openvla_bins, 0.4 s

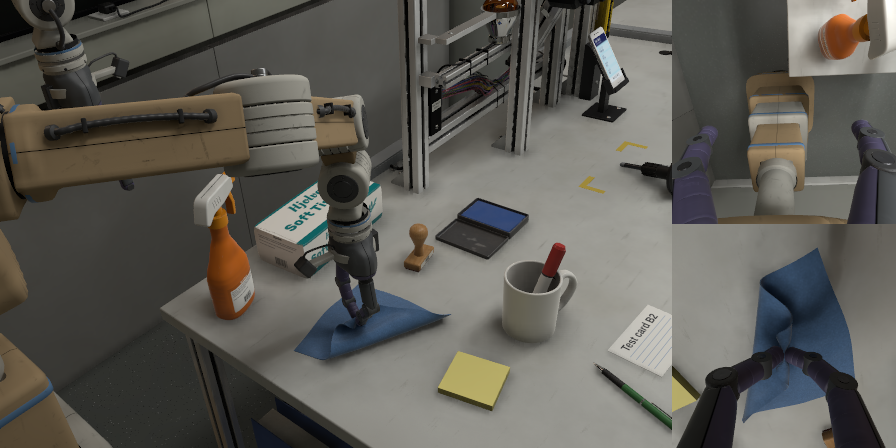R 33 133 971, 9 83 55, -50 -44 74, 0, tips 0 -8 146, 0 8 147. L -343 -83 939, 9 83 55, 75 31 -59, 126, tips 0 75 146, 0 -74 147. Camera 693, -9 -83 -55

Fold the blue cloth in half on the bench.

115 128 130 123 80 96 1 128 128 128 128 128 128 128 128 128 128 128 128 255 128 128 128 128 128 128
